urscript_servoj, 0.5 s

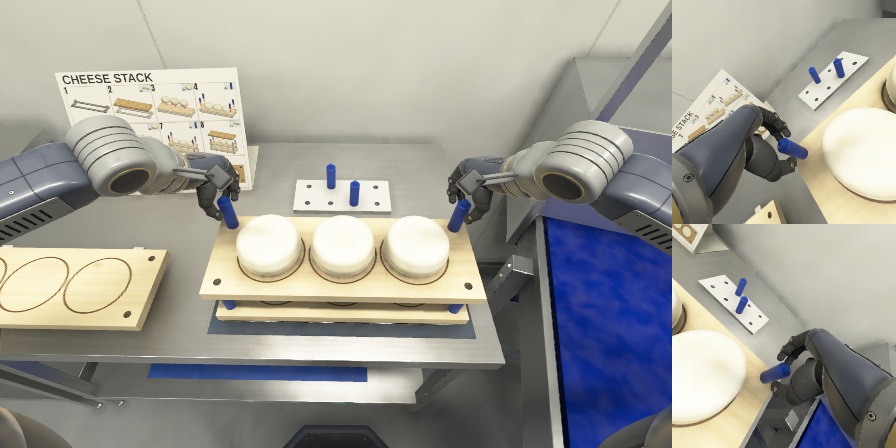R joints 67 85 -86 113 63 -64 40, 492 -228 203, 4 0 -100, 98 18 3, 33, tips 15 23 124, 24 71 125, 6 71 125, -10 40 62, -22 40 57. L joints 62 90 -90 111 65 -60 44, 500 202 201, 2 -1 -100, -98 22 -3, 31, tips 14 -24 124, 23 -70 125, 6 -70 125, -10 -40 62, -21 -39 58. Torso joints 584. Base. Head 0 52. Camera 109 0 638, 62 0 -78, 0 -100 0
servoj([1.1631, 1.4878, -1.5046, 1.9729, 1.0933, -1.1222, 0.6965]) # right
rq_move(168) # right
set_thumb([0.015, 0.023, 0.124]) # right
set_index([0.024, 0.071, 0.125]) # right
set_middle([0.006, 0.071, 0.125]) # right
set_ring([-0.010, 0.040, 0.062]) # right
set_little([-0.022, 0.040, 0.057]) # right
servoj([1.0787, 1.5760, -1.5665, 1.9381, 1.1359, -1.0441, 0.7624]) # left
rq_move(171) # left
set_thumb([0.014, -0.024, 0.124]) # left
set_index([0.023, -0.070, 0.125]) # left
set_middle([0.006, -0.070, 0.125]) # left
set_ring([-0.010, -0.040, 0.062]) # left
set_little([-0.021, -0.039, 0.058]) # left
set_torso([0.584])
set_base([0.000, 0.000, 0.0000])
set_head([-0.0011, 0.8996])

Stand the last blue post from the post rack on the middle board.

servoj([0.9354, 1.5360, -1.4611, 1.8158, 1.1096, -1.1698, 0.7487]) # right
rq_move(147) # right
set_thumb([0.015, 0.019, 0.124]) # right
set_index([0.024, 0.075, 0.125]) # right
set_middle([0.006, 0.075, 0.125]) # right
set_ring([-0.010, 0.040, 0.066]) # right
set_little([-0.021, 0.039, 0.059]) # right
servoj([1.2191, 1.6506, -1.4255, 1.9079, 1.3981, -1.0780, 0.5003]) # left
rq_move(148) # left
set_thumb([0.015, -0.019, 0.125]) # left
set_index([0.023, -0.074, 0.126]) # left
set_middle([0.006, -0.074, 0.126]) # left
set_ring([-0.010, -0.040, 0.066]) # left
set_little([-0.021, -0.039, 0.060]) # left
set_base([0.000, 0.000, 0.0001])
set_head([0.0016, 0.9000])
